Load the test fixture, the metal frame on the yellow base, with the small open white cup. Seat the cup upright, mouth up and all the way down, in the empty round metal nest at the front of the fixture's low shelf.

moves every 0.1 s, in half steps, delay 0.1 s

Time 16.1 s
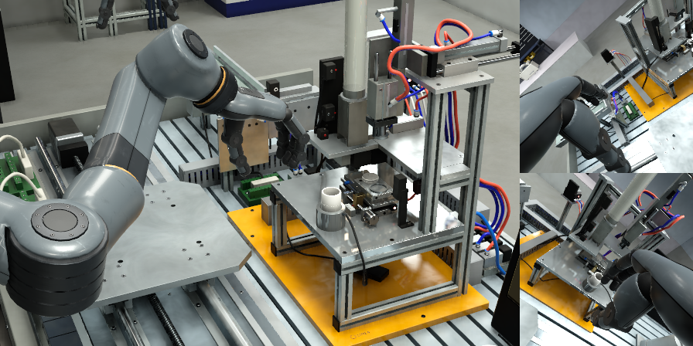C528 R497642525509599505589489544045t517516624i526578625m506577625r485578621e448621424 L444615593503600499409503459096t517513622i529394623m506393625r482393621e351614617

done
